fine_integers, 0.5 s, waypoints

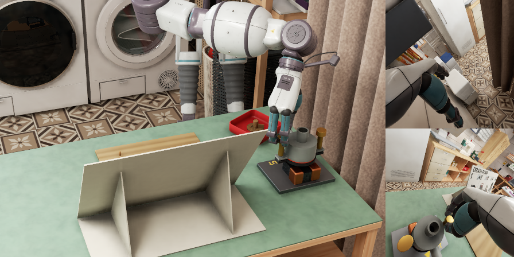R 879 46 142, 0 2 -100, 82 -58 -1, 16, tips 20 40 153, 34 76 154, 9 76 153. L 572 776 199, 0 0 -100, -100 0 0, 119, tips 21 13 152, 30 -130 154, 6 -130 154. Camera 2231 -368 1035, -84 11 -53, 12 99 2
87943,4592,14153,-27777,-14370,-129,1589,2011,3960,15278,3446,7585,15435,858,7591,15342,57184,77563,19868,-22216,22211,21,11900,2137,1348,15195,2995,-12956,15361,581,-13007,15449

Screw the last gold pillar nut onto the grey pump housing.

87959,4703,14251,-30110,-8977,32,88,2470,6172,14574,3145,6381,15034,858,6805,15047,57200,77546,19861,-22217,22217,2,11900,2136,1347,15195,2995,-12955,15362,581,-13006,15449
